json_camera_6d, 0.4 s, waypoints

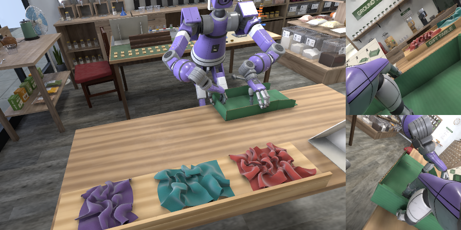R 242 -68 1167, 13 81 58, 97 -23 10, 19, tips 16 33 123, 21 67 125, 4 68 125, -12 68 121. L 446 -54 1113, 15 97 19, -18 -17 97, 90, tips 15 5 125, 21 -101 126, 4 -98 125, -13 -95 122. Base. Camera 658, -7 -82 -57
{"right": {"position": [0.242, -0.068, 1.167], "rotation": [-0.218, -0.544, 0.810, 0.967, -0.234, 0.103], "gripper": 0.019, "thumb": [0.016, 0.033, 0.123], "index": [0.021, 0.067, 0.125], "middle": [0.004, 0.068, 0.125], "ring": [-0.012, 0.068, 0.121]}, "left": {"position": [0.446, -0.054, 1.113], "rotation": [-0.973, 0.180, -0.146, -0.176, -0.165, 0.970], "gripper": 0.090, "thumb": [0.015, 0.005, 0.125], "index": [0.021, -0.101, 0.126], "middle": [0.004, -0.098, 0.125], "ring": [-0.013, -0.095, 0.122]}, "base": [0.000, 0.000, 0.000]}

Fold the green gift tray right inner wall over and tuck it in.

{"right": {"position": [0.249, -0.062, 1.173], "rotation": [-0.218, -0.539, 0.813, 0.975, -0.162, 0.155], "gripper": 0.024, "thumb": [0.016, 0.031, 0.123], "index": [0.021, 0.069, 0.125], "middle": [0.004, 0.071, 0.125], "ring": [-0.012, 0.071, 0.121]}, "left": {"position": [0.447, -0.049, 1.117], "rotation": [-0.972, 0.184, -0.143, -0.174, -0.168, 0.970], "gripper": 0.088, "thumb": [0.015, 0.005, 0.125], "index": [0.021, -0.101, 0.125], "middle": [0.004, -0.098, 0.125], "ring": [-0.013, -0.095, 0.122]}, "base": [0.000, 0.000, 0.000]}
